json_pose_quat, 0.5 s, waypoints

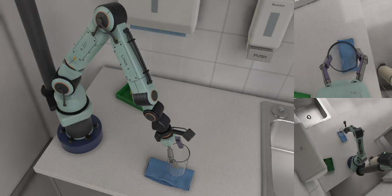R 236 -319 123, 30 -30 -91, -70 -71 0, 68. Camera -79 -688 839, 34 63 -70, 88 -47 1
{"arm": {"position": [0.236, -0.319, 0.123], "rotation": [0.081, 0.904, -0.370, 0.201], "gripper": 0.068}}

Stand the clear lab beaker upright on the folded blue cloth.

{"arm": {"position": [0.216, -0.307, 0.115], "rotation": [0.081, 0.904, -0.370, 0.199], "gripper": 0.058}}
